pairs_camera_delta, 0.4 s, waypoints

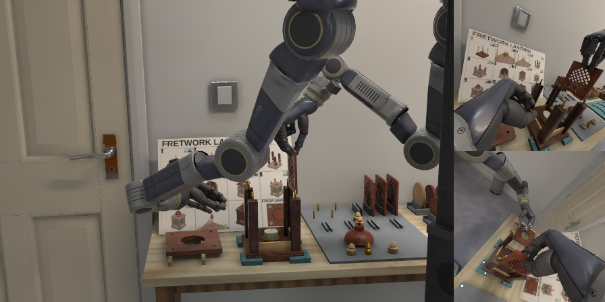R 170 -3 1435, 2 98 21, -100 3 -5, 1, tips 15 38 124, 24 54 125, 6 54 125, -10 43 56, -22 41 51. L -16 136 1429, 88 43 23, 3 42 -91, 11, tips 15 -34 124, 21 -60 126, 4 -60 125, -12 -60 122, -28 -62 109. Base. Camera 581, -3 -98 -21

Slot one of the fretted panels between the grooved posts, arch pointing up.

R: position x=+1 y=+9 z=+1 rotation rx=+0.5 ry=+0.6 rz=+1.8 grip=-1 thumb thumb_x=+2 thumb_y=+19 thumb_z=-8 index index_x=-2 index_y=-9 index_z=-4 middle middle_x=+0 middle_y=-8 middle_z=-5 ring ring_x=+0 ring_y=+0 ring_z=+0 little little_x=+0 little_y=+0 little_z=+0 | L: position x=+0 y=+0 z=+0 grip=-1 thumb thumb_x=+0 thumb_y=+0 thumb_z=+0 index index_x=+0 index_y=+0 index_z=+0 middle middle_x=+0 middle_y=+0 middle_z=+0 ring ring_x=+0 ring_y=+0 ring_z=+0 little little_x=+0 little_y=+0 little_z=+0 | base forward=+0 left=+0 turn_left=+0.0
